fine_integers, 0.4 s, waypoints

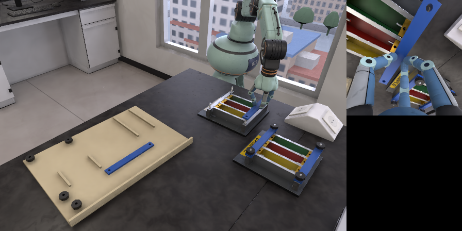R 400 -563 104, -1 1 -100, 100 0 -1, 9, tips 0 -26 146, 6 3 146, -4 3 147. Base. Camera 738 -1538 733, -53 62 -58, 76 65 0
39991,-56284,10445,-22092,-22143,100,900,0,-2555,14633,567,335,14575,-434,315,14657,0,0,0

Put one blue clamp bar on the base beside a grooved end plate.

39975,-56242,9970,-22082,-22146,121,1874,0,-313,13536,-1971,-1122,12428,2209,-1292,12310,-15,5,0
